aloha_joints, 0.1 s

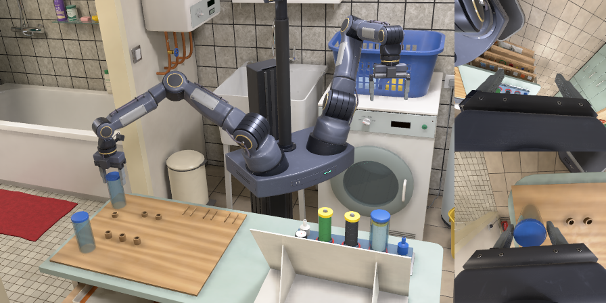R joints -28 -52 -104 67 -51 74 -42, -170 -689 121, 0 0 -100, 72 69 0, 68. L joints -32 -31 -16 116 -24 88 -19, 246 279 353, 17 -11 -98, 56 83 0, 110. Torso joints 588. Base. Camera 1595 -1024 1125, -80 37 -47, 46 89 -8
[-0.555, -0.538, -0.277, 2.027, -0.414, 1.544, -0.327, 1.00, -0.482, -0.907, -1.814, 1.172, -0.884, 1.286, -0.740, 0.62, 0.588, 0.000, 0.000, 0.000]

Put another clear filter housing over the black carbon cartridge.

[-0.555, -0.538, -0.277, 2.027, -0.414, 1.545, -0.327, 1.00, -0.481, -0.908, -1.812, 1.172, -0.883, 1.287, -0.741, 0.43, 0.588, 0.000, 0.000, 0.000]
